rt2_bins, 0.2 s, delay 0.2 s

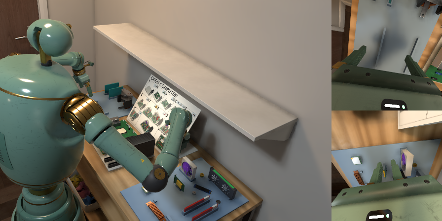R 410 -402 123, 0 1 -100, 99 -11 0, 25. L 468 319 123, 25 -4 -97, -17 -98 0, 110. Base. Camera -404 -942 964, 68 51 -53, 66 -75 11

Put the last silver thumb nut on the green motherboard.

0 127 114 126 129 128 155 197 128 128 128 128 128 128 1 128 128 128
